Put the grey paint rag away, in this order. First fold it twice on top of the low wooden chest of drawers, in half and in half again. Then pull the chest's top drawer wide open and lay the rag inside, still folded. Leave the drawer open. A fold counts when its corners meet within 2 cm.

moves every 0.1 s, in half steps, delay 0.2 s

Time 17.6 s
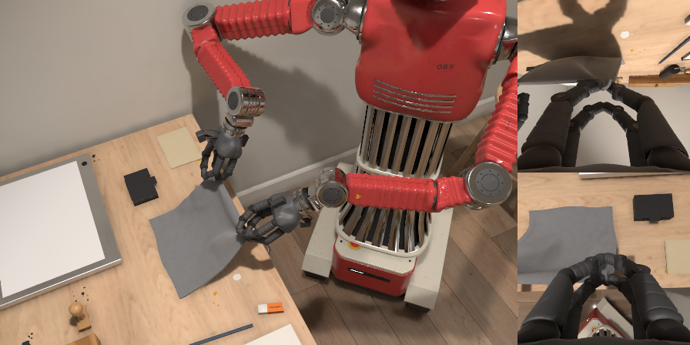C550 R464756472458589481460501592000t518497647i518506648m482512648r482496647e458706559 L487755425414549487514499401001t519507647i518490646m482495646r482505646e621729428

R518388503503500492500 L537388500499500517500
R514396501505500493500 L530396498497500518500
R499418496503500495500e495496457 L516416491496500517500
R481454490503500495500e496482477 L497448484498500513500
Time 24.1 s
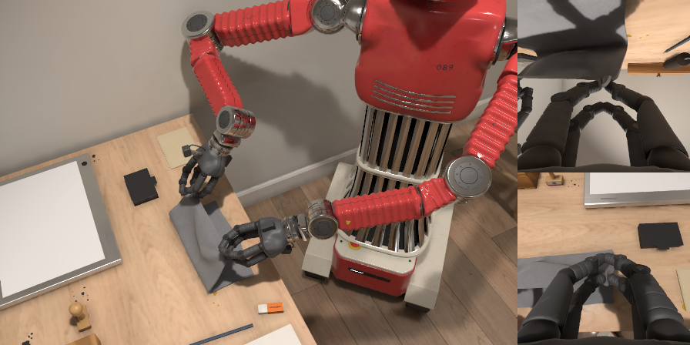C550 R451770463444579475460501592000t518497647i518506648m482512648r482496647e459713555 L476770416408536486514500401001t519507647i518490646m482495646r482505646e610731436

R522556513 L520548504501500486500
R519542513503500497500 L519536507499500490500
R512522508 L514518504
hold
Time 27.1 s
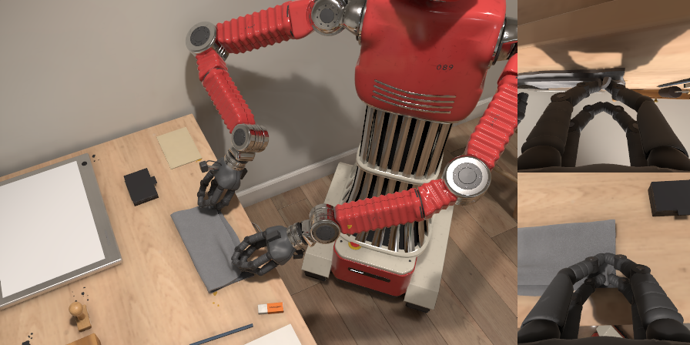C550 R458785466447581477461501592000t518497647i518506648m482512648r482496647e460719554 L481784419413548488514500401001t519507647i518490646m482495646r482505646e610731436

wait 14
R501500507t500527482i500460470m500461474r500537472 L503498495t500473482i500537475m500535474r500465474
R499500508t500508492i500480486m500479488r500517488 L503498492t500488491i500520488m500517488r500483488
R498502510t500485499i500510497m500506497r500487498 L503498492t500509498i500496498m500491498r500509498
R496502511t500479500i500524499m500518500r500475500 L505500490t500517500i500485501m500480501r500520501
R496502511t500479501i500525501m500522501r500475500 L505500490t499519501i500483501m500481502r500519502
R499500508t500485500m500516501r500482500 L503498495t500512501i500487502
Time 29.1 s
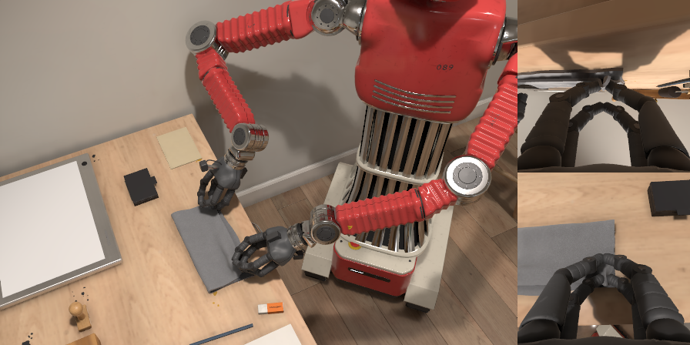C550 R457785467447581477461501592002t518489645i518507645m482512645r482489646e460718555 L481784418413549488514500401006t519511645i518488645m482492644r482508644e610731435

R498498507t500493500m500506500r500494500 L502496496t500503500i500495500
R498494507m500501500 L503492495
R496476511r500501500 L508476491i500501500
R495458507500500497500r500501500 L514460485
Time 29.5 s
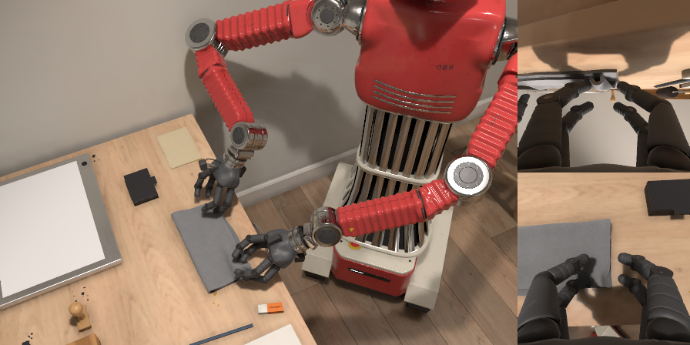C550 R457785468447581477460500592043t518471646i518530647m482531647r482469646e460716556 L482784416414549487514500401036t519526646i518474647m482476647r482524647e611730435

R497454481505498488500 L538452480502496499500
R501460449510498478500 L564454474500492497500
R509472424512496471500 L582462470500490494500
R516478410514496470500 L589464469500490494500
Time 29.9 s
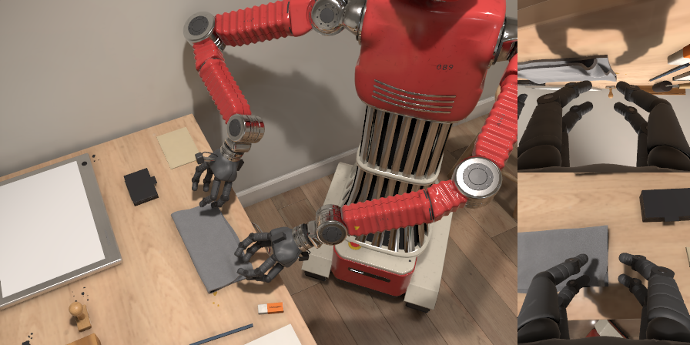C550 R456779468450583478460501592044t518470647i518530647m482531647r482470646e459713557 L486777413414549486515500401034t519525646i518475647m482475647r482525647e616728430

R523490404515498471500 L592464469500490494500
R532498402515500474500 L593466468502490496500
R533502401515500477500 L593466468503490495500
R533502403513500478500 L593466470502490493500
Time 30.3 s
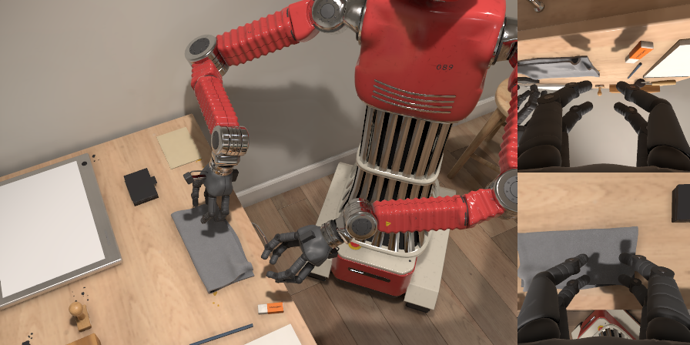C550 R459775450468594486458500591044t518470647i518530647m482531647r482470646e461723539 L504770406417552480523499403034t519525646i518475647m482475647r482525647e634729423

R532502402513502478500 L592464472500490494500
R533504401513502478500 L586466471502492496500
R532510405512500480500 L555478482502494496500
R529518417511500482500 L522492495
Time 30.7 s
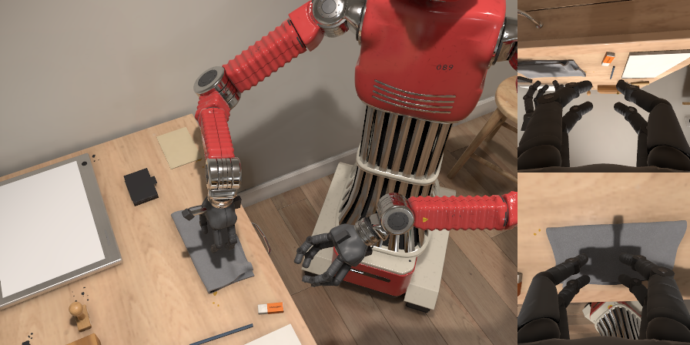C550 R468777427487599498459496591044t518470647i518530647m482531647r482470646e472728506 L526763399421556474531499405034t519525646i518475647m482475647r482525647e656724417

R520536441508500491500
R514546464504500499500
R505544488
R500530497
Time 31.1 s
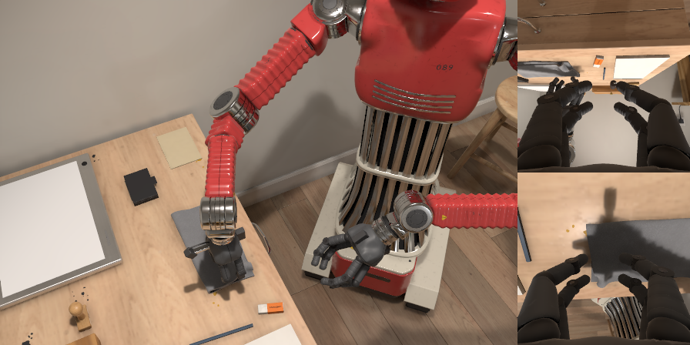C550 R473781412498600506458494591044t518470647i518530647m482530647r482470646e481726491 L531762397423557473533499406034t519525646i518475647m482475647r482525647e658723417

R498520501
R500518500
hold
hold
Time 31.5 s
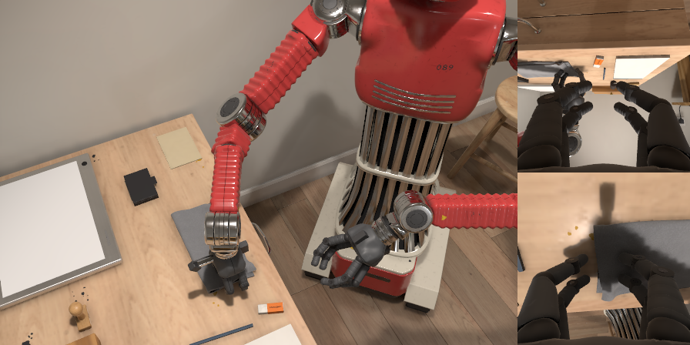C550 R474789410497600506458493590044t518470647i518530647m482530647r482470646e484728488 L531762397423557473533499406034t519525646i518475647m482475647r482525647e658723417

R500502503m500499500
hold
R500498503500500500500i500499500
R500480503m500499500
R498460507498500501500
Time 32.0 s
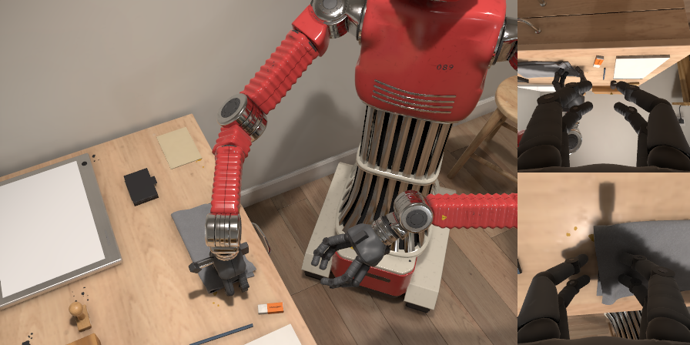C550 R474790411497600507458493590044t518470647i518530646m482530646r482470646e485728488 L531762397423557473533499406034t519525646i518475647m482475647r482525647e658723417

R489456528490500506500
R482464552483500511500
R476476573479498515500
R475478582475498516500
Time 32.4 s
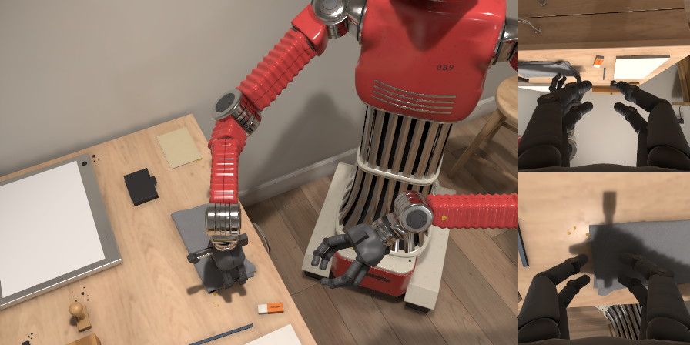C550 R473783414494600502458495591043t518470647i518530646m482530646r482470646e481727492 L531762397423557473533499406034t519525646i518475647m482475647r482525647e658723417

R474486590473498518500
R473494591475498516500
R476504592479498515500
R478514585486498512500
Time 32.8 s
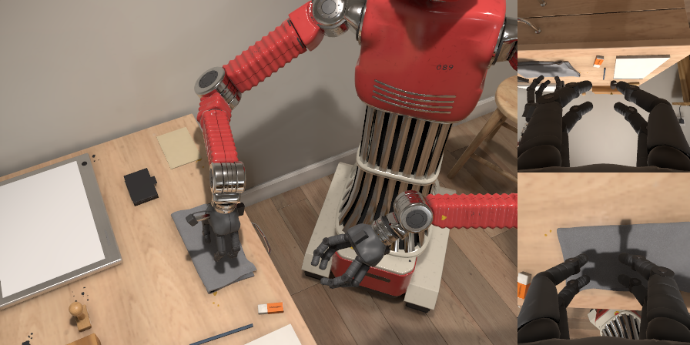C550 R467780431481597484457506590043t518470647i518530646m482530646r482470646e468729517 L531762397423557473533499406034t519525646i518475647m482475647r482525647e658723417

R481522582489498509500
R484524574491498508500
R491518560494498505500
R498510547
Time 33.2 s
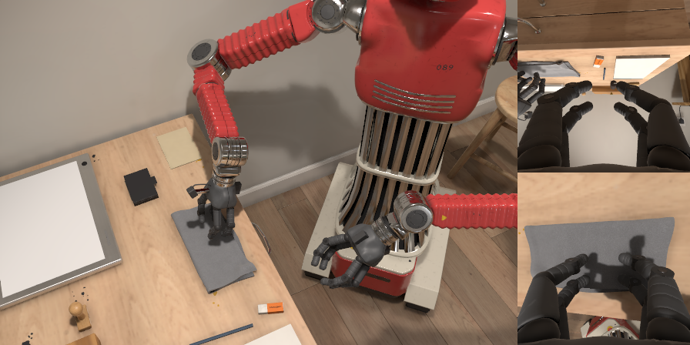C550 R462784448473593473455512588043t518470647i518530646m482530646r482470646e462724541 L531762397423557473533499406034t519525646i518475647m482475647r482525647e658723417

R501506536
R505504530
R502502527m500501500
R501502526
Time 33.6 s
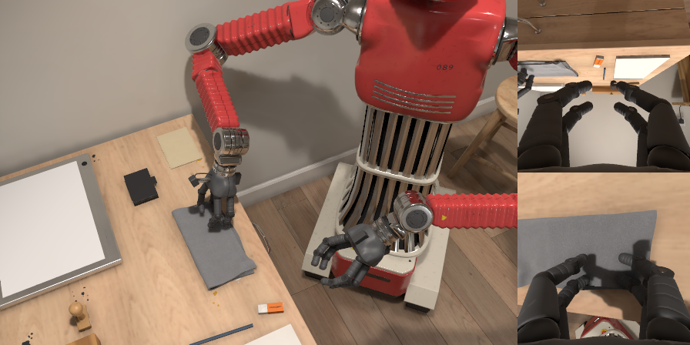C550 R462787457472592471454513588043t518470647i518530646m482529646r482470646e460718553 L531762397423557473533499406034t519525646i518475647m482475647r482525647e658723417

R501502523
R503502519m500503501
R502500514m500504501
R499494508
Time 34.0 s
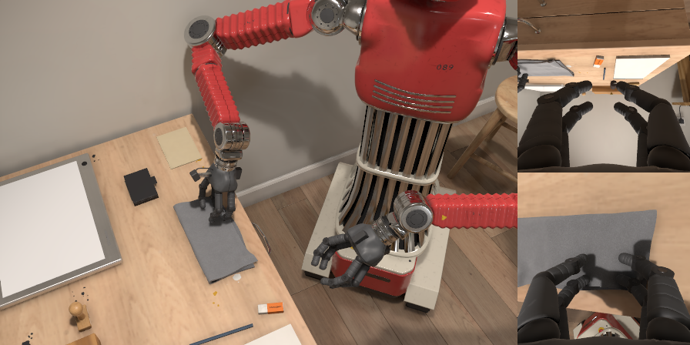C550 R462787461472592471454513588043t518470647i518530646m482528646r482470646e459715556 L531762397423557473533499406034t519525646i518475647m482475647r482525647e658723417

R499482498m500505501
R500466484503500497500m500505501
R500452469507502496500m500503501
R499446453510504494500m500499500 L500496500
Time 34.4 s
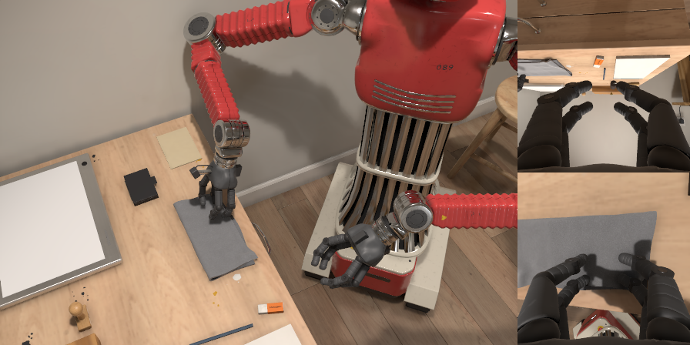C550 R462785462472592472454513588043t518470647i518530646m482531647r482470646e459713557 L531762397423557473533499406034t519525646i518475647m482475647r482525647e658723417

R499454456510502494500
R501470473
hold
Rm500499500
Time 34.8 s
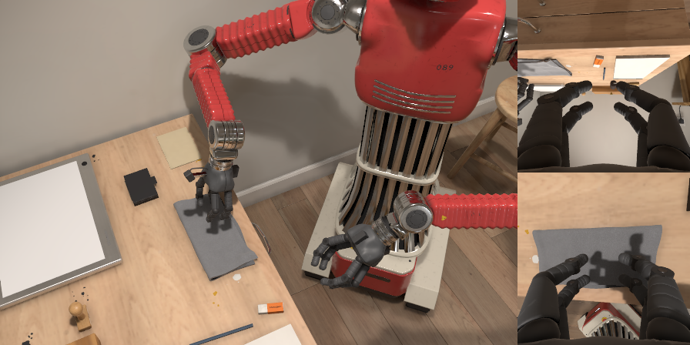C550 R462776454476595479456509589043t518470647i518530646m482531647r482470646e459718548 L531762397423557473533499406034t519525646i518475647m482475647r482525647e658723417

hold
R502504514497500503500
R504518544493500504500
R506528563490498506500
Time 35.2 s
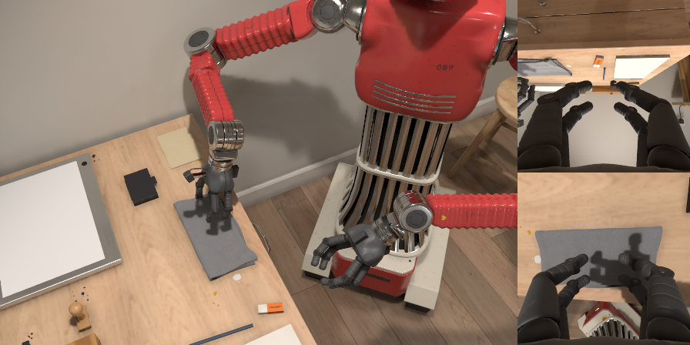C550 R462775454476595479456509589043t518470647i518530646m482530647r482470646e460718547 L531761397423557473533499406034t519525646i518475647m482475647r482525647e658723417

R508530564490498506500
R506526547493498504500
R505522530
R503518519
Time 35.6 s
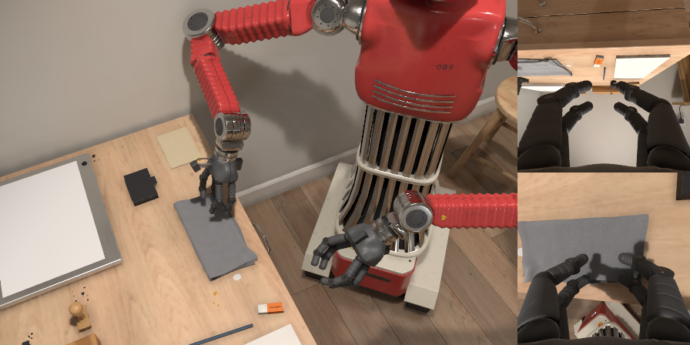C550 R463782466472592472454513588043t518470647i518530646m482530647r482470646e459709560 L531761397423557473533499406034t519525646i518475647m482475647r482525647e658723417

R503518516
R502516514
R501514507
R500510503
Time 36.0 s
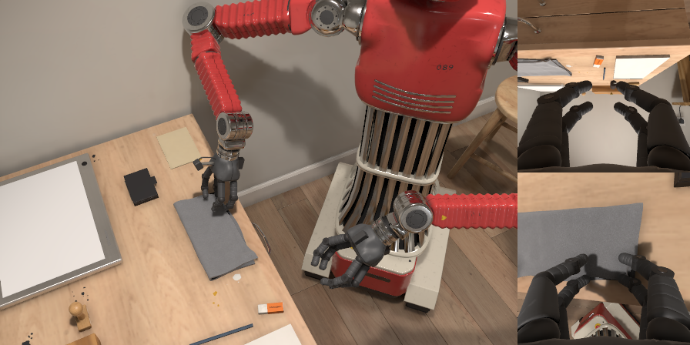C550 R463786469472592471454513588043t518470647i518530646m482529647r482470646e459708562 L531761397423557473533499406034t519525646i518475647m482475647r482525647e658723417

hold
Rm500503501
hold
Rm500504501
hold
R501498502m500505502
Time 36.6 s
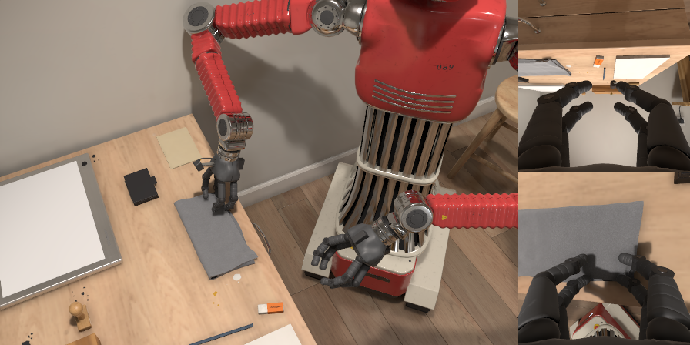C550 R463787470472592472454513588043t518470647i518530646m482528646r482470646e459708562 L531761397423557473533499406034t519525646i518475647m482475647r482525647e658723417

R501484502
R499472483502500496500m500506502
R493460451508502494500
R491454421515504490500m500501500
R490452406518504487500m500498499
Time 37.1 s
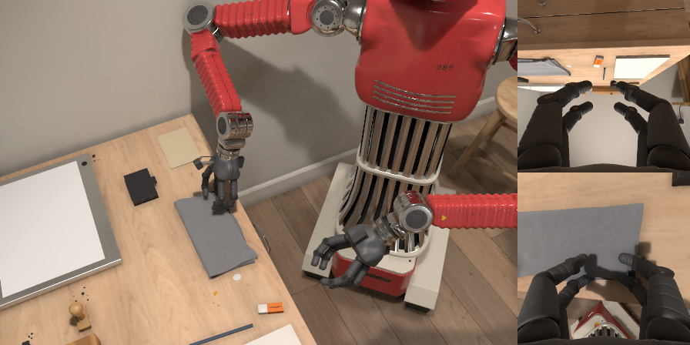C550 R463784467473592473454512588043t518470647i518530646m482532648r482470646e459711559 L531761397423557473533499406034t519525646i518475647m482475647r482525647e658723417

R493460421517502489500m500497499
R499476459
hold
R500496503
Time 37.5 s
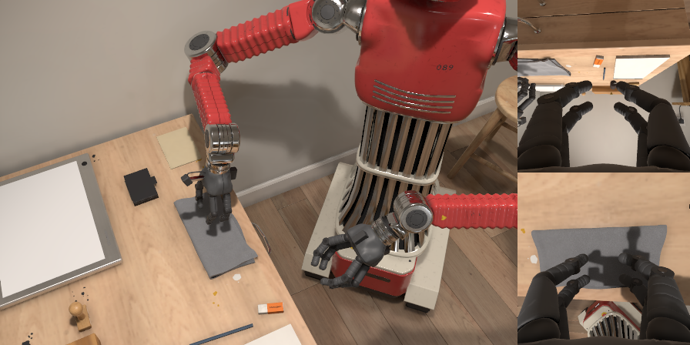C550 R461776451481597485457506590043t518470647i518530646m482531647r482470646e461721541 L531762397423557473533499406034t519525646i518475647m482475647r482525647e658723417

hold
R507500484503500497500
R521502448511502491500
R534504413517502483500
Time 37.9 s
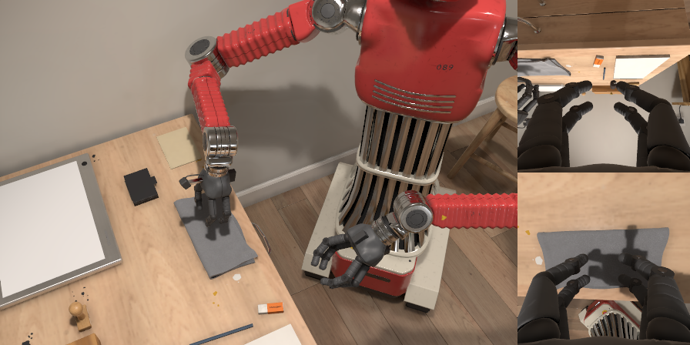C550 R461775451480597485457505590043t518470647i518530646m482531647r482470646e461722539 L531761397423557473533499406034t519525646i518475647m482475647r482525647e658723417

R540504402518502482500
R540506408518500484500
R537514414517500486500
R528526428515502490500
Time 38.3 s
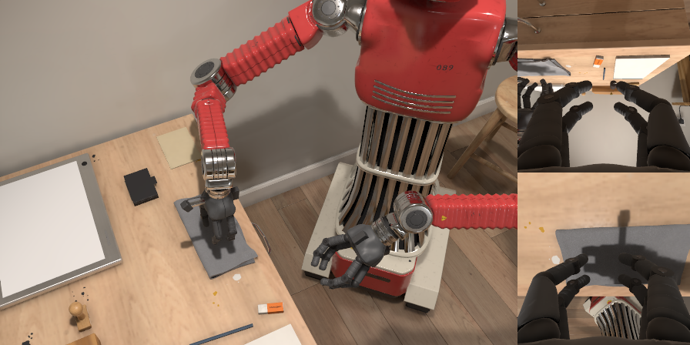C550 R469777434492600497458499591043t518470647i518530646m482531647r482470646e469728514 L531761397423557473533499406034t519525646i518475647m482475647r482525647e658723417

R519542452510502497500
R512546477504500502500
R505536493
R502522499
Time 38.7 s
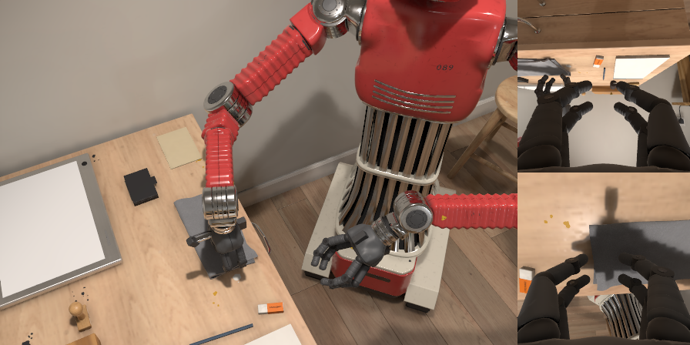C550 R474783421498600507459493591043t518470647i518530646m482531647r482470646e476728500 L531762397423557473533499406034t519525646i518475647m482475647r482525647e658723417

R500518500
R500514500
hold
hold
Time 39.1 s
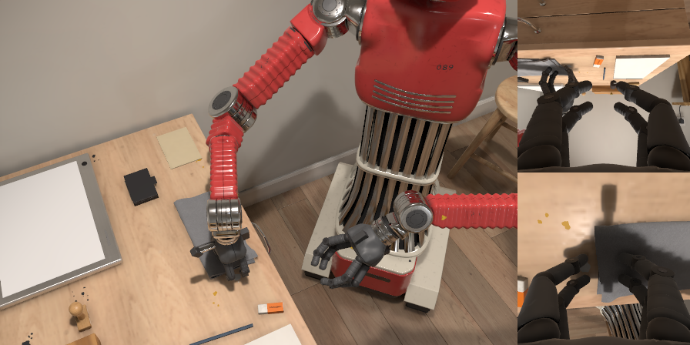C550 R474789420497600507458493591043t518470647i518530646m482531647r482470646e478730498 L531761397423557473533499406034t519525646i518475647m482475647r482525647e658723417

Rm500499500
Ri500501500
hold
R500502503t500501500i500500501r500501500
R500502506t500505500i500496500m500496500r500504500
R498502507m500495500r500505500
R497502508t500505500i500495500
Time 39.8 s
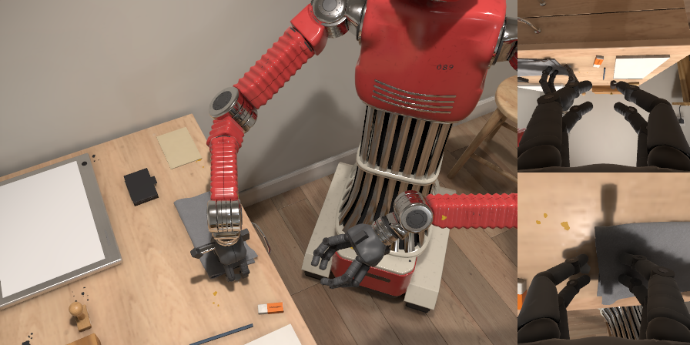C550 R474790420497600507458493591041t518472647i518529646m482530646r482471646e478731498 L531761397423557473533499406034t519525646i518475647m482475647r482525647e658723417

R496502511t500505500i500496500m500495500r500504500
R496502511t500505500i500496500r500504500
R496502511t500505500i500496500m500496500r500504500
R496502511t500505500i500497501m500496501r500504500
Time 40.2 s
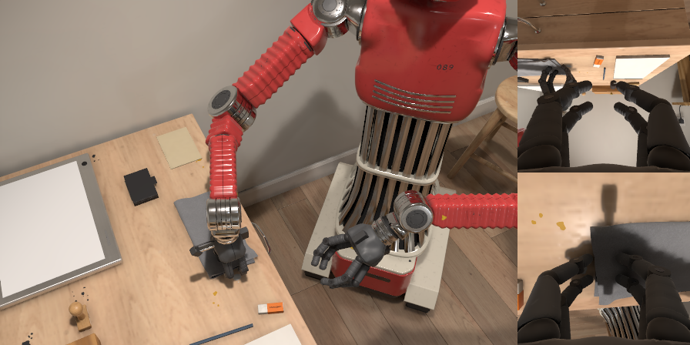C550 R474790422497600507458493591029t518479647i518523646m482524646r482476646e477731500 L531761397423557473533499406034t519525646i518475647m482475647r482525647e658723417

R496502511t500505500i500497501m500497501r500504500
R496502511t500505500i500497501m500497501r500504500
R495502512t500505500i500497501m500496501r500504500
R495502512t500505500i500497501m500497501r500504500
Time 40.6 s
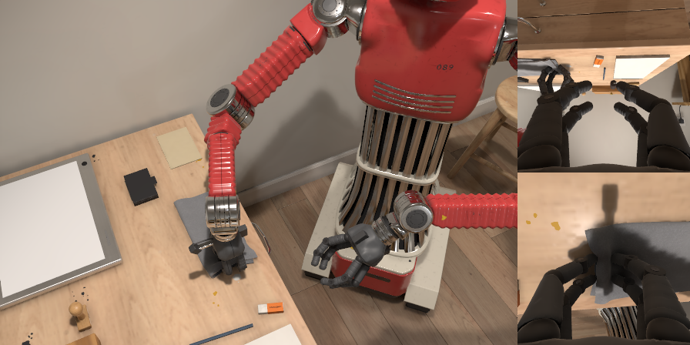C550 R473790423497600506458493591017t518485647i518517646m482518646r482481646e476731502 L531761397423557473533499406034t519525646i518475647m482475647r482525647e658723417

R495502512t500505500i500497501m500497501r500505500
Rt500505500i500497501m500497501r500505500
Rt500506500i500497501m500497501r500505500
Rt500506500i500496501m500497501r500505500
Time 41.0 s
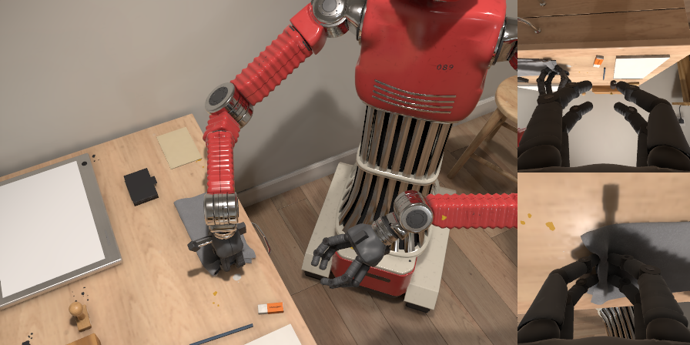C550 R472790425497600506458493591007t518489647i518512646m482512646r482485647e476731503 L531761397423557473533499406034t519525646i518475647m482475647r482525647e658723417

Rt500505499i500496500m500496500r500506500
R501500502t500502499i500494500m500495500r500506500
R503496497t500502498i500499500m500494500r500507499
R508492482i500499499m500499499r500509498
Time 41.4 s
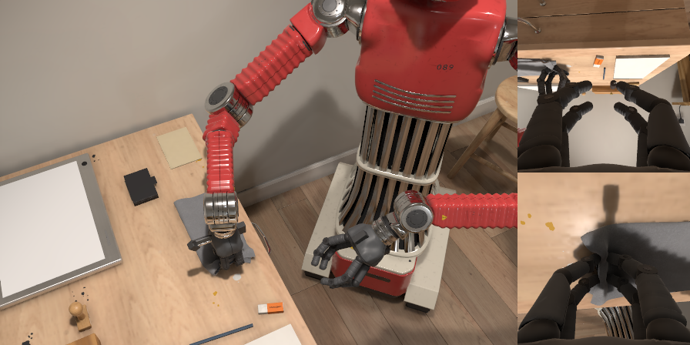C550 R472789425497600506458493591005t518490649i518512647m482511647r482487648e475731503 L531761397423557473533499406034t519525646i518475647m482475647r482525647e658723417

R517490467r500509499
R520490459r500509498
R520490462r500509498
R510482478490500498500t500510496i500486494m500483493r500516492
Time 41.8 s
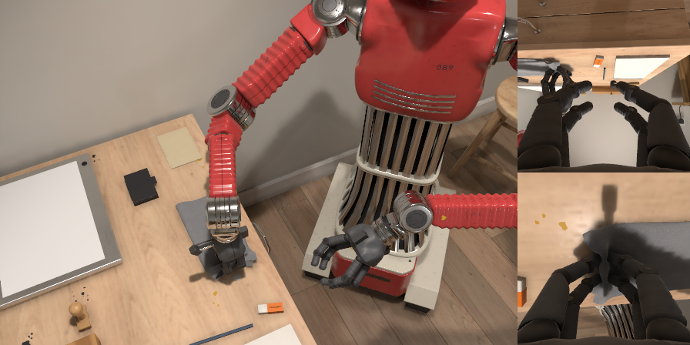C550 R474788420497600507458493591005t518491647i518512647m482514648r482491649e477730499 L531762397423557473533499406034t519525646i518475647m482475647r482525647e658723417

R500476500479500491500t500520489i500471484m500468483r500530481
R490464519473500486500t500528482i500460473m500456471r500540469
R488454529473500486500r500540469
R485450534471500488500
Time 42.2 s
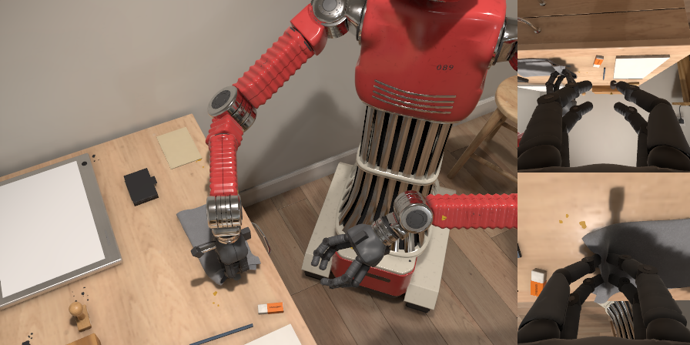C550 R476784417502600495458505591001t518493646i518510646m482512647r482494648e476730502 L531761397423557473533499406034t519525646i518475647m482475647r482525647e658723417

R483454536473500486500
R488468526481500490500
R496486511
hold
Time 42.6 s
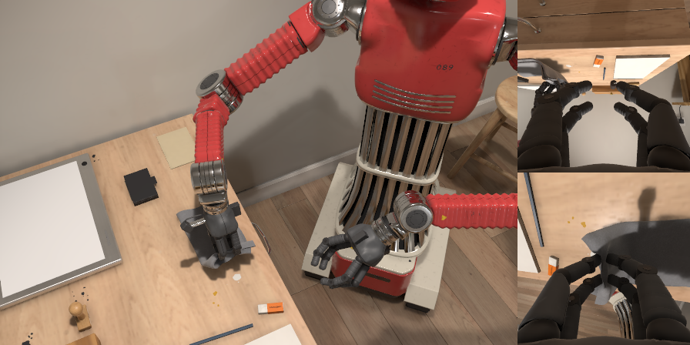C550 R473775423510597478460524588001t518493646i518510646m482512647r482494648e469730515 L531761397423557473533499406034t519525646i518475647m482475647r482525647e658723417

hold
hold
Re504508499
Re513520497
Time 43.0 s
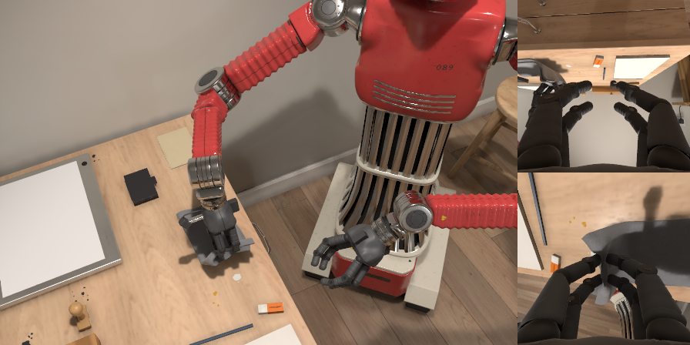C550 R473775423511597477460525588001t518493646i518510646m482511646r482494648e468729518 L531761397423557473533499406034t519525646i518475647m482475647r482525647e658723417

Re520534493
Re528540489
Re532542488
Re534540487
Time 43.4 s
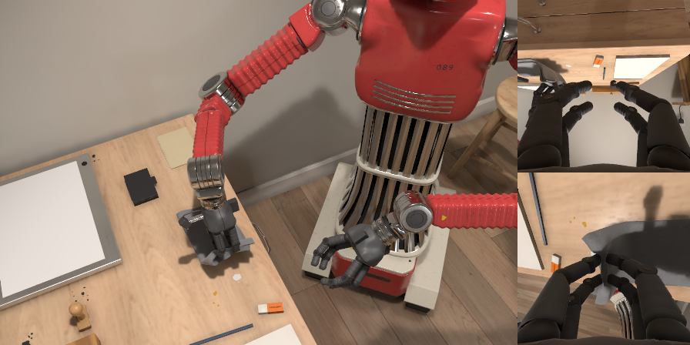C550 R473775423511597477460526588001t518493646i518510646m482511646r482494648e470733517 L531762397423557473533499406034t519525646i518475647m482475647r482525647e658723417

Re537542484
Re537540482
Re538536480
Re534528484
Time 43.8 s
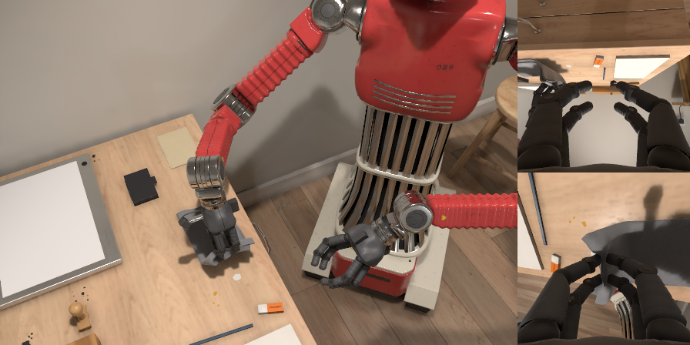C550 R473775423511597477460526588001t518493646i518510646m482511646r482494648e477742514 L531762397423557473533499406034t519525646i518475647m482475647r482525647e658723417

hold
hold
hold
hold
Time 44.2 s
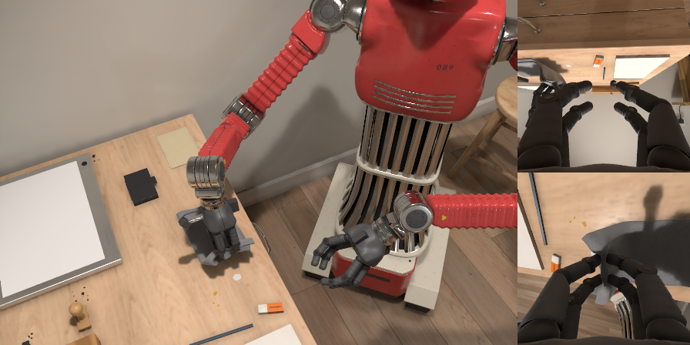C550 R473775423511597477460525588001t518493646i518510646m482511646r482494648e483747511 L531761397423557473533499406034t519525646i518475647m482475647r482525647e658723417

R488482520489500496500e478498539
R480470541477500491500e467500575
R473468555471500488500
R475474553471500485500m500460473
R473482552471500485500
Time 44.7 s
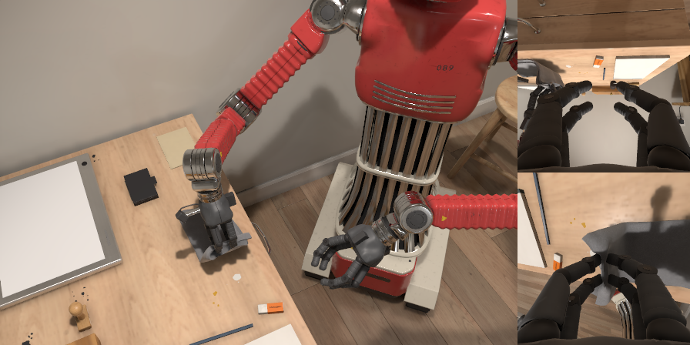C550 R471772427513594470461533586001t518493646i518510646m482511646r482494648e480747519 L531762397423557473533499406034t519525646i518475647m482475647r482525647e658723417

R473488555473500486500
R473494557473500486500
R471500556471498488500e523524573
R473508555471498488500e530528563
